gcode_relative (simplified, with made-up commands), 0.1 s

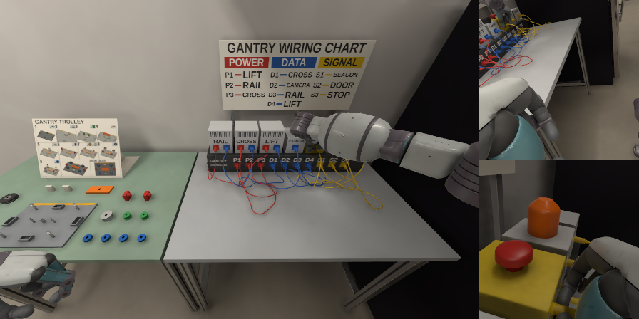R 901 -384 140, 41 -11 -90, -3 -99 11, 1, tips 20 42 132, 27 72 136, 9 56 78. L 300 409 144, -22 -14 -97, -51 86 -1, 12, tips 24 -35 133, 26 -81 136, 9 -54 93. Base. Head 0 37. Camera 203 0 603, 80 0 -60, 0 -100 0

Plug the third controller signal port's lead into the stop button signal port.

T1 G91 G1 X0.0 Y0.0 Z0.0 A0.0 B0.0 C0.0 S8.8
T1 M100 (thumb) 1.0 -2.5 0.0
T1 M100 (index) -0.6 4.7 -0.7
T1 M100 (middle) 0.0 -0.5 3.0
